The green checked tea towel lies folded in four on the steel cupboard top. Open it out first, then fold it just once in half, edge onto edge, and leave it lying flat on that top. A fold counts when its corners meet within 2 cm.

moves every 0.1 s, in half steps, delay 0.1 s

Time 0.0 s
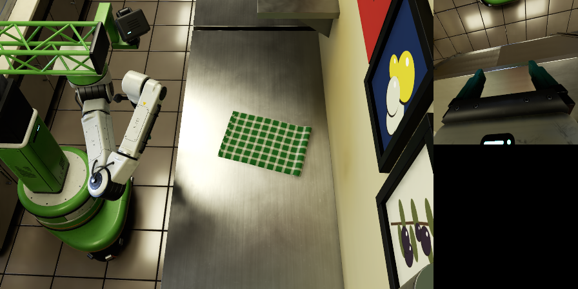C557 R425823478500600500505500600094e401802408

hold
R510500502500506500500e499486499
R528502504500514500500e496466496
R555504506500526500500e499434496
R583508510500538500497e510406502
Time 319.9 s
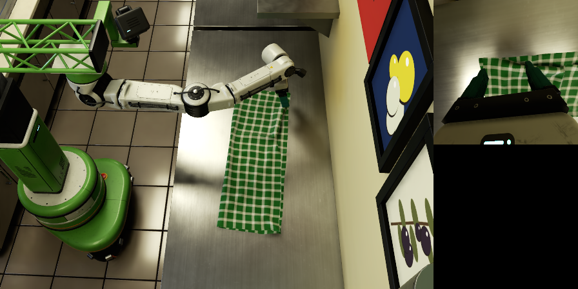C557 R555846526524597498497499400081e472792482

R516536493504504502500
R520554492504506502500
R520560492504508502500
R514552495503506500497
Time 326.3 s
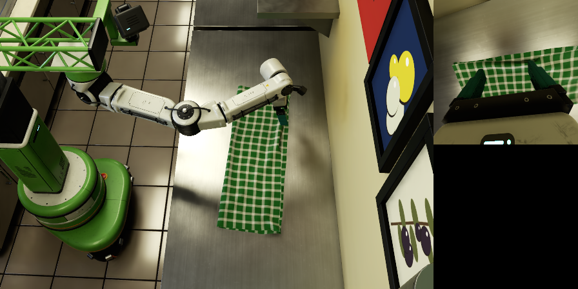C557 R550834496524597498490500401092e464787458

R493486484
hold
hold
hold
R496500481
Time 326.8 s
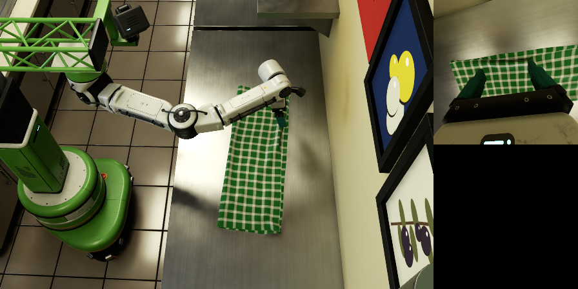C557 R549832494524597498490501400092e463787456

R494502462
R488504432500502497500
R486508412500502497500
R482508396500502497500
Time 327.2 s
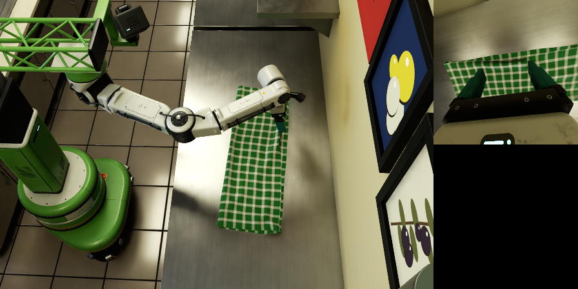C557 R548833483525597498490501401092e458788448

R484508395501502499500
R482508393501502499500
R482510393500502497500
R482510393500502497500
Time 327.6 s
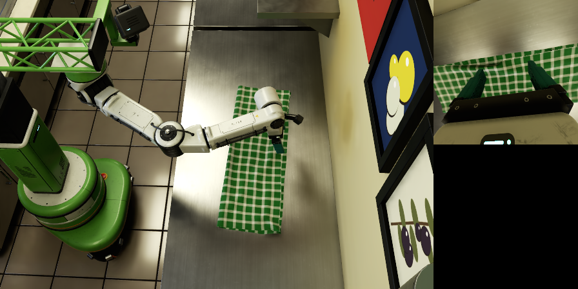C557 R545835461527596498488502401092e450790437

R482510393499502496500
R482512393499502496500
R481514395499502496500
R481514395499502496500
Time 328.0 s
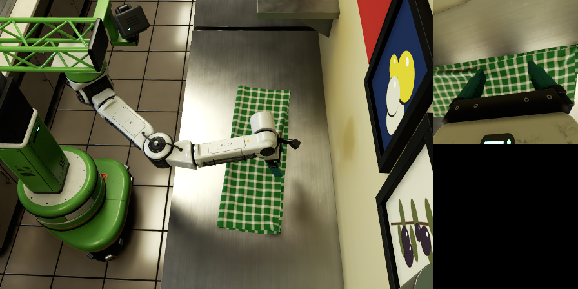C557 R541838438529596498487501401092e442792429

R481514395496502496500
R482514396496502496500
R482514402497502494500
R486512423
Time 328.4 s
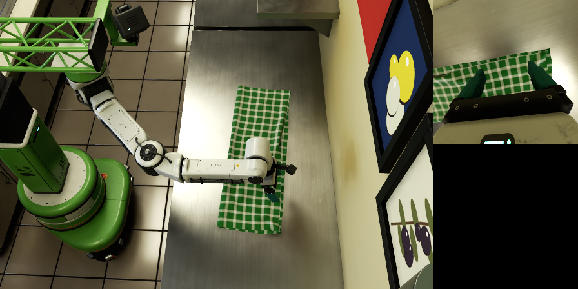C557 R538841416532595496486500401092e436794424

R490508449
R497502476499500499500
hold
hold
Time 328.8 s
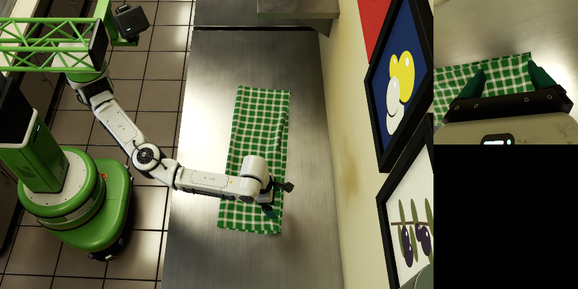C557 R536842406534594495485500401092e435794424

hold
hold
R507508516499502501500
R516516532500504503492
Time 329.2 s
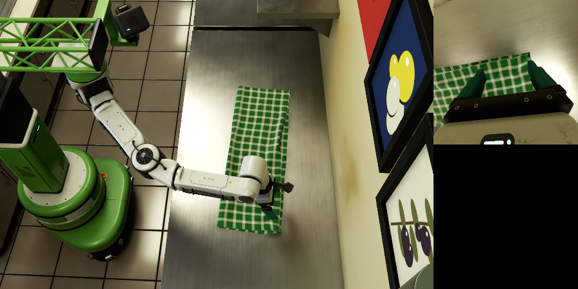C557 R536843407534594494485500401092e435795424

R528528556500506506500
R534536569500508508487
R540542581500508508500
R538542576500508508484
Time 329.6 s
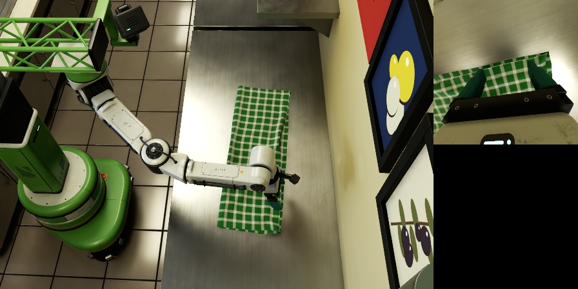C557 R543850421528596493480499402086e444796431

R532540563500506506500
R524538549500504503500
R512536527500504503500
R504532510
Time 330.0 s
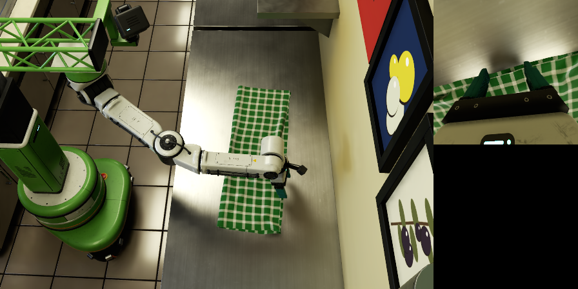C557 R548859432525597492476498403076e451799439

R500524500500500500500
R499516499500498500504
R500506500
R500504500500500500500
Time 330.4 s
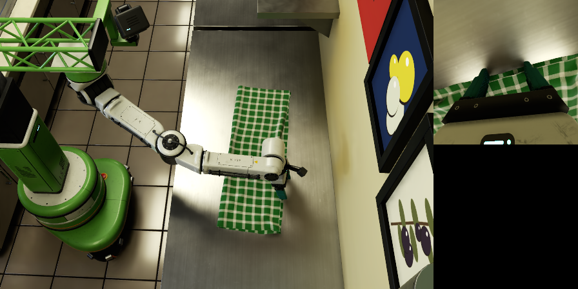C557 R548862432524597492477498403076e452801440

hold
hold
hold
R500504500499500499505
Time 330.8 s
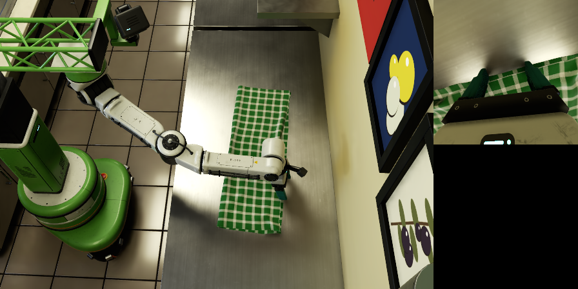C557 R548862432525597492476498403079e452801440

R499504499
R497504497
R497504494
R497504494
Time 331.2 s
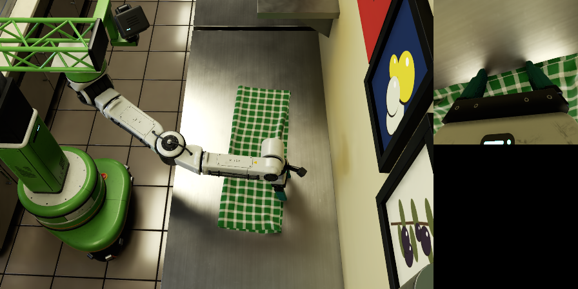C557 R548862432526596492476498403084e451801439

R497504494
hold
hold
hold
R497494497
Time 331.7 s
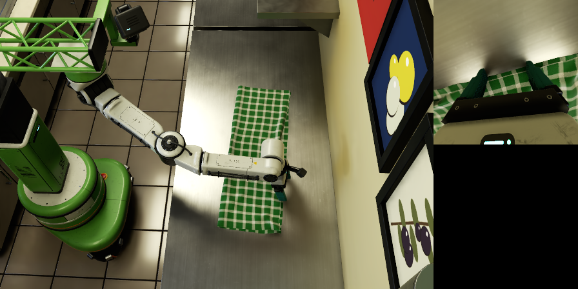C557 R548862431526596492476498403084e451801439

R499478499499500501500
R497454508e496484493
R492436524500498500503
R483426543501494499500
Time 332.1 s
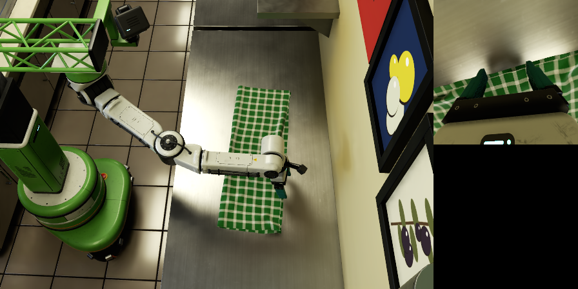C557 R547854433525596492477498403084e450798437

R479418563501492499504
R475418573500492497500
R473418577502492496500
R473420577503492497500
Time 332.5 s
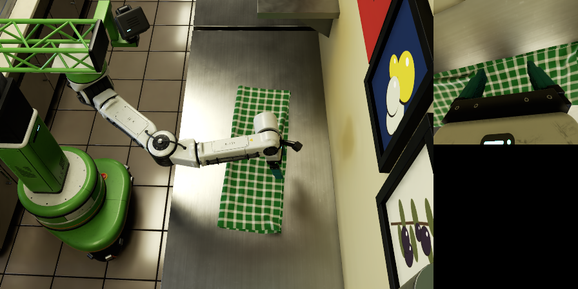C557 R542837447528596494482499402088e446790433

R473420577501492499503
R475420576501492499500
R476424571503492497500
R482442557503492497500
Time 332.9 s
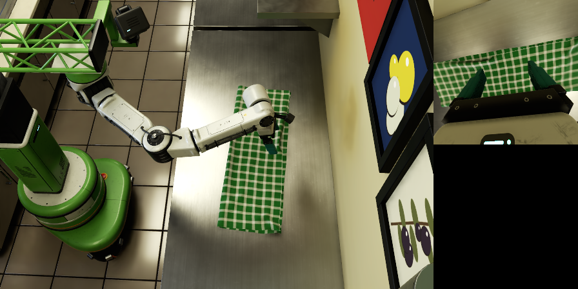C557 R537820463530595496488500401091e445782433

R487460539
R492478518
hold
hold
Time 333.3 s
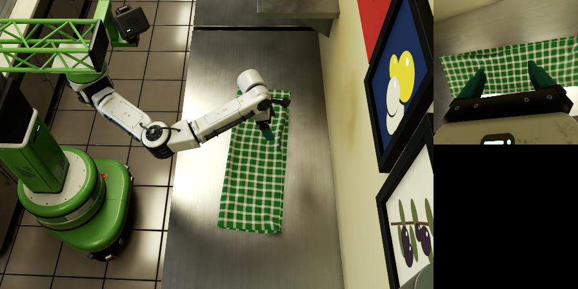C557 R535815468531595498490501401091e445779433

hold
R504518513496482504496
R508538526490462510487
R513562540484438515500
R512578549481422518477
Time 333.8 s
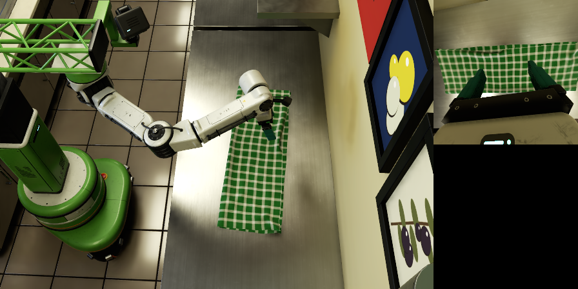C557 R536820472527596498509496400091e449782437

R514586556482412519500
R515586557484410521480
R516586556488410519500
R515586554491410519490
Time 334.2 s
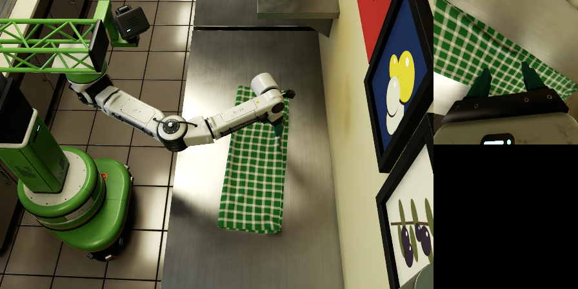C557 R539838483513599499567490427060e459789449

R512582549495418518500
R510574543497432514500
R506558524500458508500
R503544509500482503500
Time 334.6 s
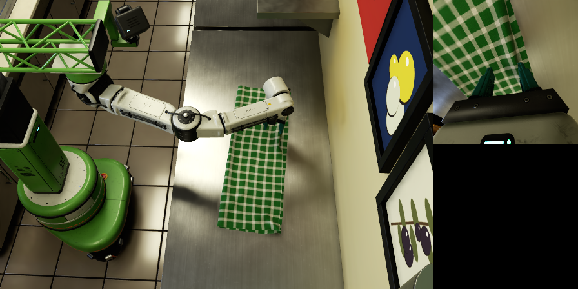C557 R542855493501600500596499473052e465796461

R501532501
R501526501
R500518500
R499512499500500500506
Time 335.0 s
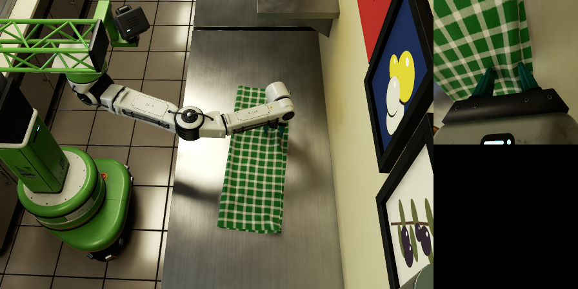C557 R542862493500600500597499476052e465799462

R500506500
hold
hold
hold
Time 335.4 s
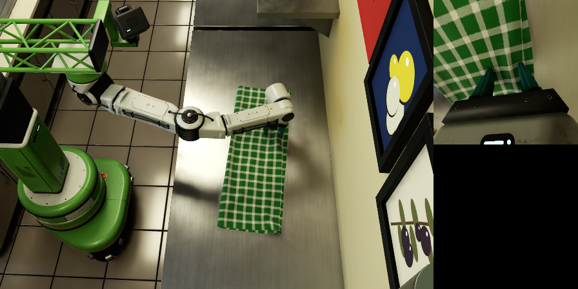C557 R542863493501600500597499477056e465799462

hold
R500504500500500500507
R501504499
R504504499500500500506
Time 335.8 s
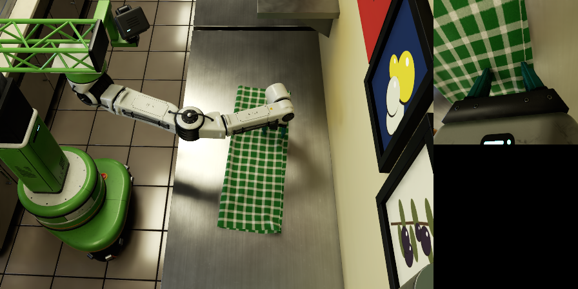C557 R542863493501600500597499477064e465799463

R506504497
R506504497
R507504499
R507504499
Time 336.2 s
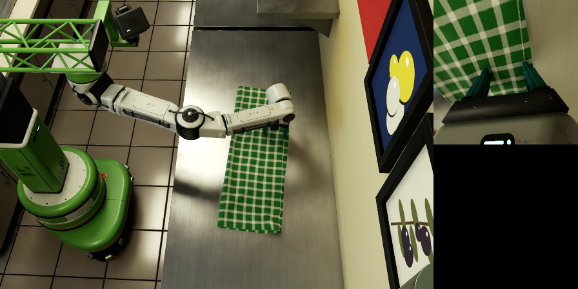C557 R544863493501600500597499477070e466799464

hold
hold
hold
R500494500
R500482497500502500503
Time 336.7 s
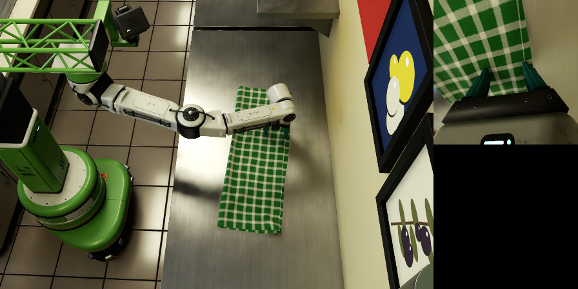C557 R544862493501600500597499477070e466799465

R498462489500508500500
R492446477500516500511
R487440457500532500500
R484444444500544500504
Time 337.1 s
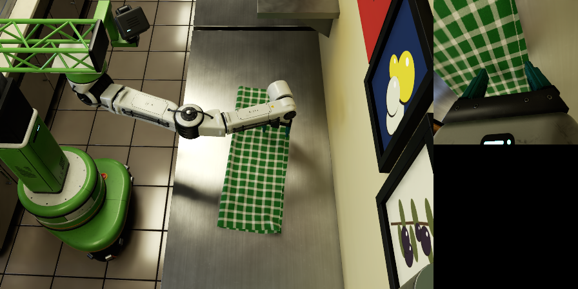C557 R543853488501600500594499465081e465794460

R483456447500540500500
R487472463500528500500e484494471
R494486481500514500500
hold
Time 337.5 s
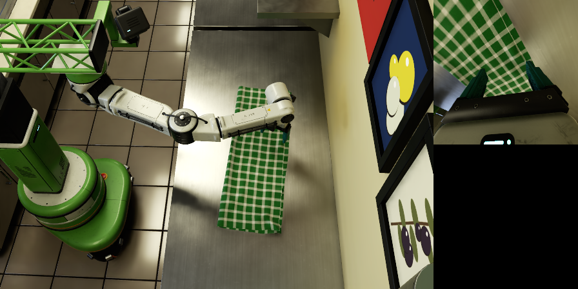C557 R540846480501600500584499445084e462792454

hold
R499500499500500500500
hold
hold
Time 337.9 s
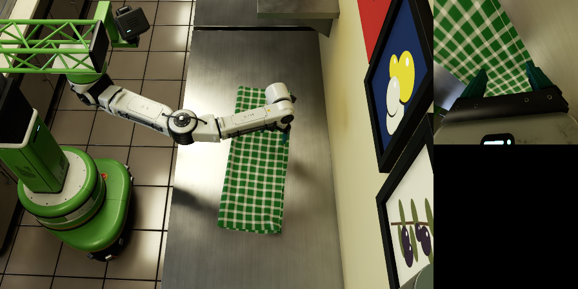C557 R540846479501600500583499445084e461792454

R497486497500512497500
R495472491502528493503
R492448483503550486500
R491432478504566480506
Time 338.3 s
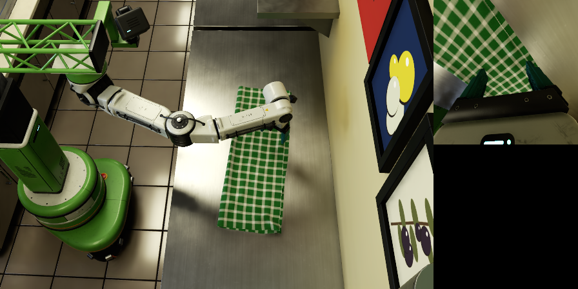C557 R539841478506600500571496429084e459789449

R488420476506576478500
R487420474511578476500
R487420474514578476500
R488426476516572479500e466476463
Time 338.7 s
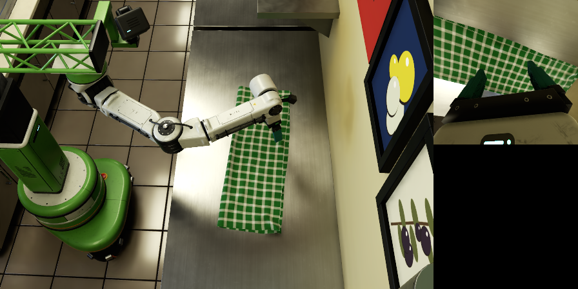C557 R537824472523597498521493402090e450782438

R492442483515556484500e477486475
R493462487510538490500
R497482494506520495500
hold
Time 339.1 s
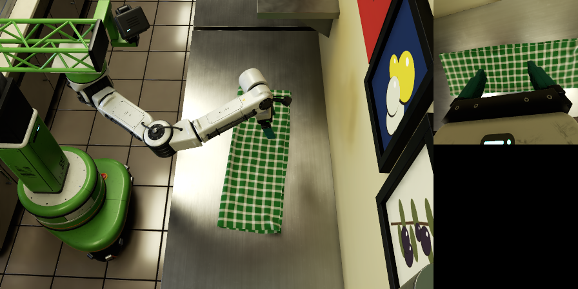C557 R536815469531595498490501400090e446779434

R500500500500500500500
hold
hold
hold
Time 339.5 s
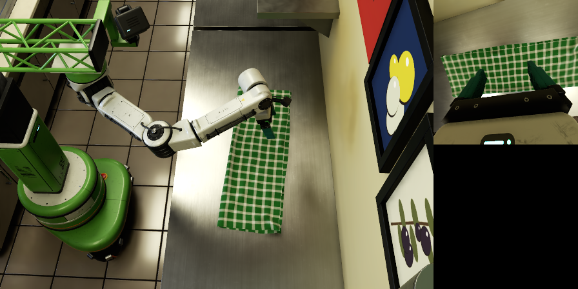C557 R536815469531595498490501400090e446779434

hold
hold
hold
hold
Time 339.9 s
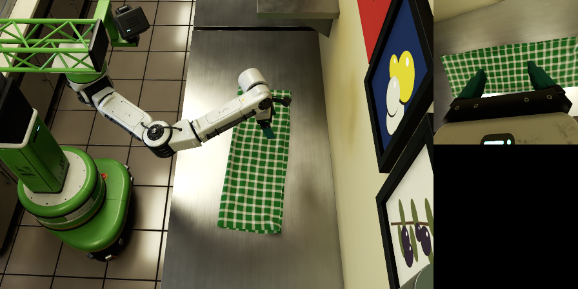C557 R536815469531595498490501400090e446779434

done
